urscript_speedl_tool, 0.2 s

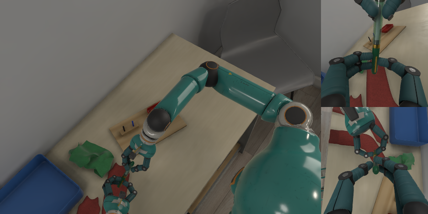R -142 1043 423, -45 84 -30, -80 -23 55, 3, tips 0 -12 145, 12 6 146, -12 11 147. L -185 1119 404, 5 34 94, 90 40 -19, 7, tips 0 14 129, 12 -11 130, -12 -11 129. Base. Camera 2010, -3 84 54, 100 4 0

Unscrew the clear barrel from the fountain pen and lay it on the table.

speedl(in_tool([-0.007, 0.002, 0.000, -0.02, 0.01, -2.04]), a=5) # right
rq_move(255) # right
set_thumb([0.000, 0.000, 0.000]) # right
set_index([0.000, 0.000, 0.000]) # right
set_middle([0.000, 0.000, 0.000]) # right
speedl(in_tool([0.000, 0.000, 0.000, 0.00, 0.00, 0.00]), a=5) # left
rq_move(255) # left
set_thumb([0.000, 0.000, 0.000]) # left
set_index([0.000, 0.000, 0.000]) # left
set_middle([0.000, 0.000, 0.000]) # left
set_base([0.000, 0.000, 0.00])
